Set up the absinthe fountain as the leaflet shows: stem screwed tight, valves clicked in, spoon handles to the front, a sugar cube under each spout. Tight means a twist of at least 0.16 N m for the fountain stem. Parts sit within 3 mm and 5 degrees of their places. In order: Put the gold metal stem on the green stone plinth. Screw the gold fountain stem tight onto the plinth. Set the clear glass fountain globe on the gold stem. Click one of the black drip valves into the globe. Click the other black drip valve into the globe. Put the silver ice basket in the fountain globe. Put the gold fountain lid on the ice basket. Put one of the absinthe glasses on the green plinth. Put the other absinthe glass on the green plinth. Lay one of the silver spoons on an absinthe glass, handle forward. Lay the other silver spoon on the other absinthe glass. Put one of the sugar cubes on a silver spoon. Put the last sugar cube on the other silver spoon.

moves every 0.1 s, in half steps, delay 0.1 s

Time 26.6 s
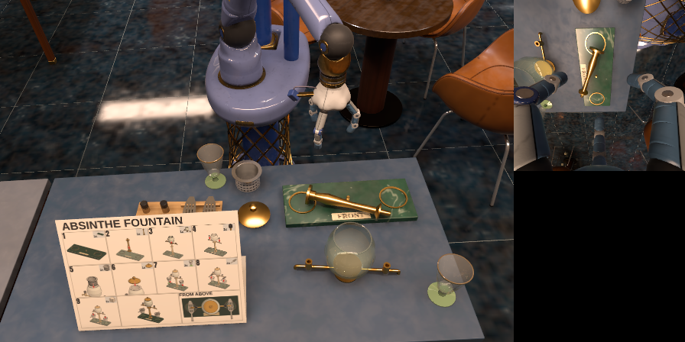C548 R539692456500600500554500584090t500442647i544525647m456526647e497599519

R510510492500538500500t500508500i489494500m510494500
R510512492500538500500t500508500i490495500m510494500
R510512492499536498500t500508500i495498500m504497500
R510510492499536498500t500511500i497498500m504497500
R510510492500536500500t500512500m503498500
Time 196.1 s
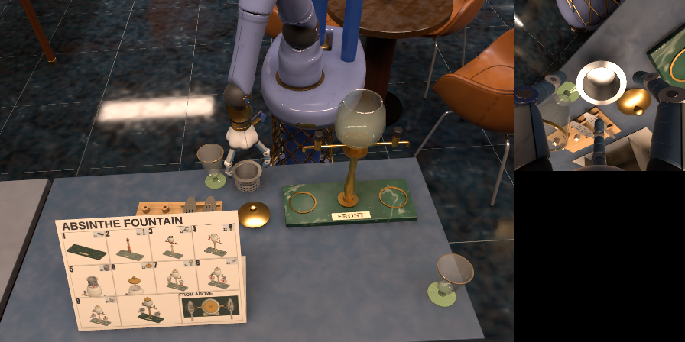C548 R482741477500600500535500406108t500438647i554531646m446531647e506605504

R502524499
R502526499
R500522500
R500518500
R502516499
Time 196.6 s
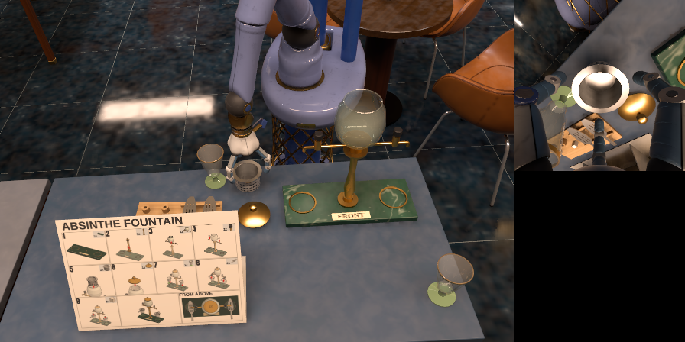C548 R482747477500600500535500406108t500438647i554531646m446531647e503609500

R502512499
hold
hold
hold
R500502500
hold
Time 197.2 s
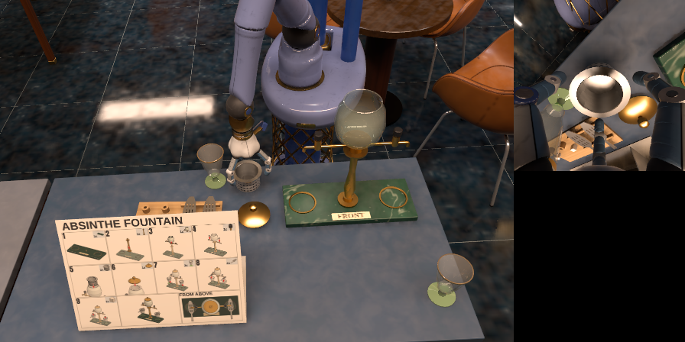C548 R482749477500600500535500406108t500438647i554531646m446531647e502610499

hold
R500500500t500505500i497498500m502499500
Rt500508500i495497500m504498500
Rt500506500
Rt500502500i495497500m504498500
Ri495497500m504498500
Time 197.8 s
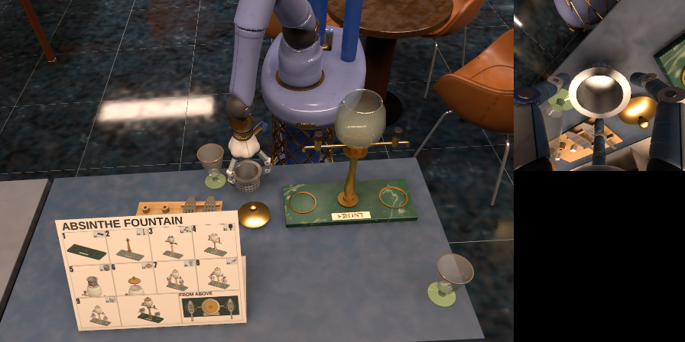C548 R482749477500600500535500406098t500445647i549529646m450529647e502611499

Ri495497500m504498500
Rt500502500i495497500m504498500
Rt500503500i499500500m504498500
Rt500503500m504498500
Rt500501500i497498500m503499500
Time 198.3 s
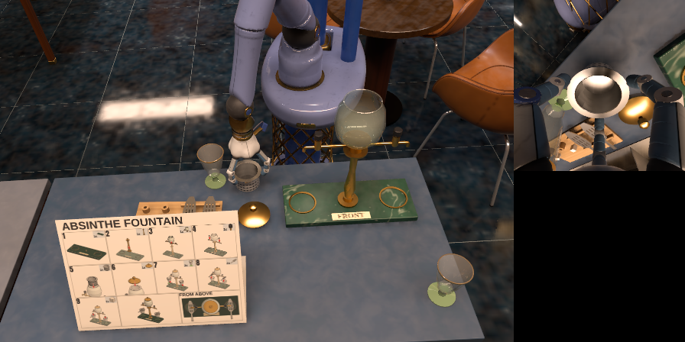C548 R482749477500600500535500406091t500446647i545526646m454527647e502611499

Rt500504500i490494500m507496500
Rt500509500i485491499m512492499
Rt500510499i486492498m513492498
hold
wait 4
R500496500
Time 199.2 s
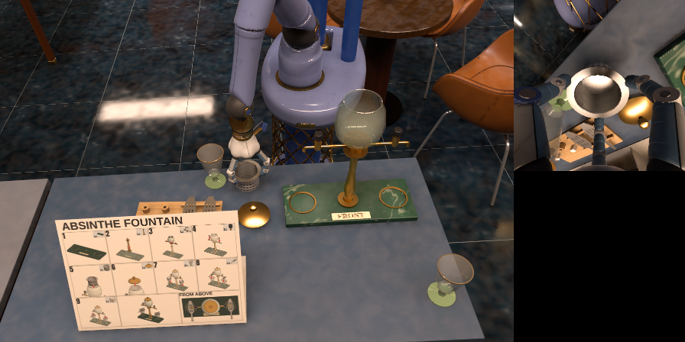C548 R482749477500600500535500406087t500446646i543525646m455526647e502611499

R500494500
R500490500
R500488500
R500488500
R500490500
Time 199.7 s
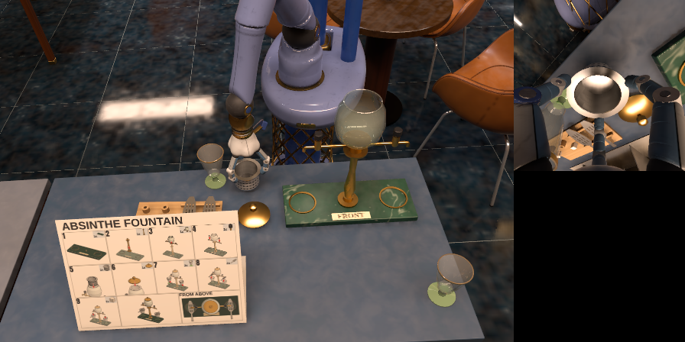C548 R482747477500600500535500406087t500446646i543525647m455526647e503609500

hold
hold
R500498500
hold
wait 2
R500494500
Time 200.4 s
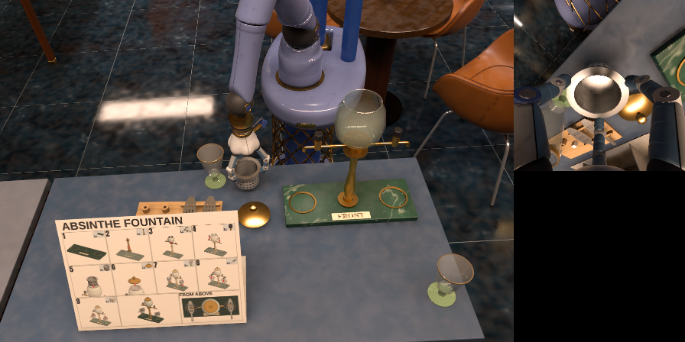C548 R482746477500600500535500406087t500446646i543525647m455526647e503608500

R500488500
R502480499
R502472499
R501464497
R499458498
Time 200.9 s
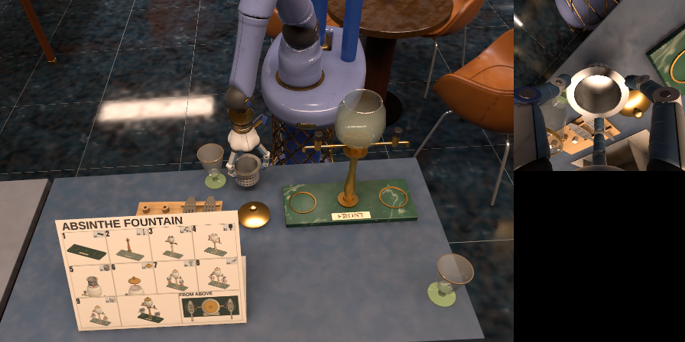C548 R482740477500600500535500406087t500446646i543525647m455526647e507605504

R501450497
R501442497
R503434497
R503430497
R503428497
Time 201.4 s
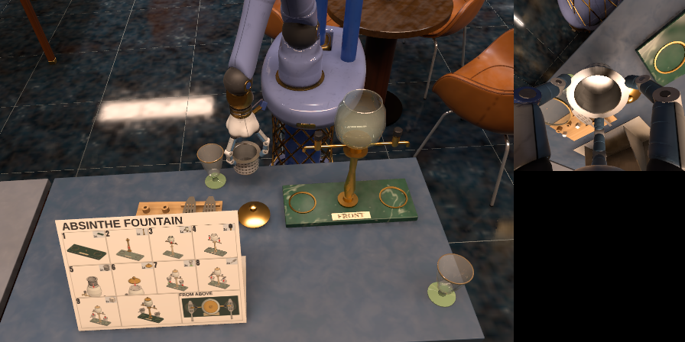C548 R483724476500600499535499406087t500446646i543525647m455526646e514597515

R504428499
R506430498i488492498m512493499
R506430498
R506430498
R506430498
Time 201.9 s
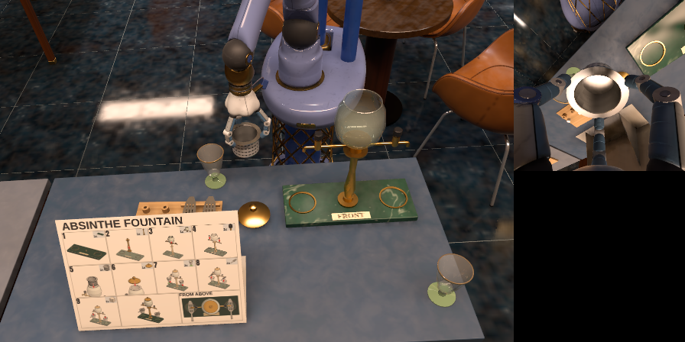C548 R484706475500600499535500406087t500446646i543524646m455526647e519592529

R511430496
R519434494
R527436491
R530438490
R532440489
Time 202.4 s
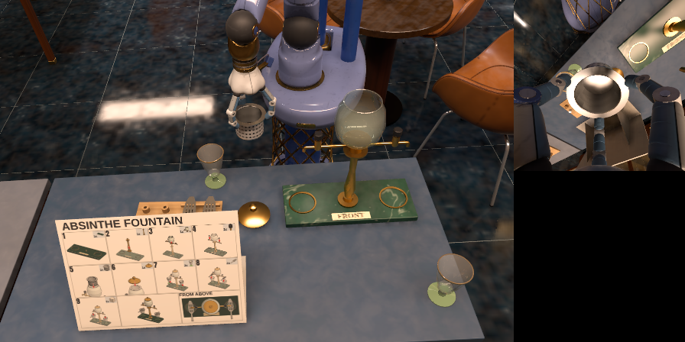C548 R490688474499600499535500406087t500446646i543524646m455526647e522590540

R534440489
R536440488
R536440488
R534438489
R532438489
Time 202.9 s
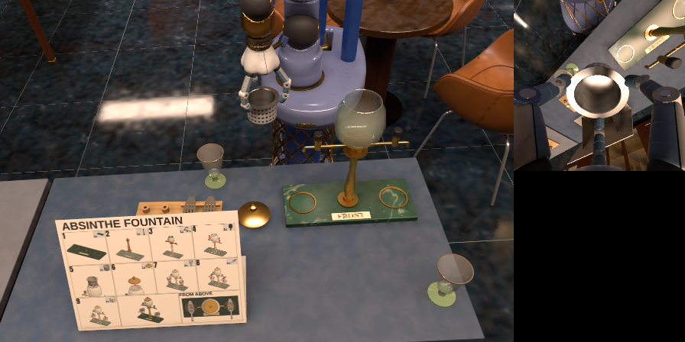C548 R499671471499600500535500406087t500446646i543524646m455526647e524589546

R532436489
R533434491
R533436491
R534438489
R536438488
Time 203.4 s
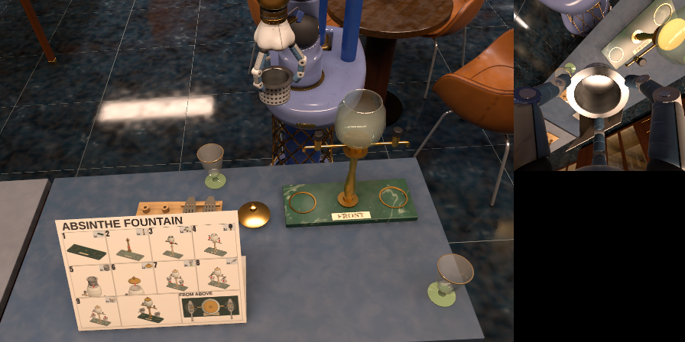C548 R508654468499600500535500406087t500446646i543524646m455526647e525589548

R537442485
R544454485
R551466483
R559482482
R566496482
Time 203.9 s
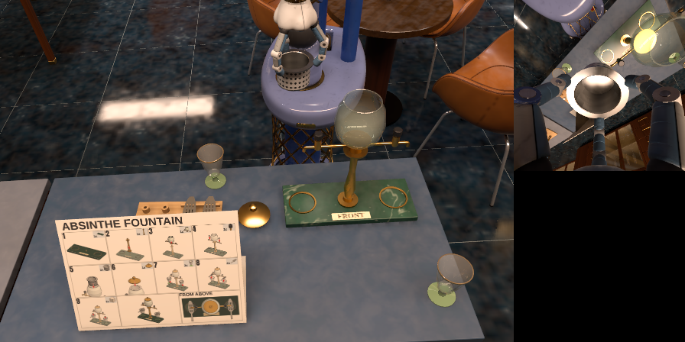C548 R519643464499600500535500406087t500446646i543524646m455526647e526589545

R570502481
R570500481
R568500484
R570500483
R568500482499500498500i487493498m511492499
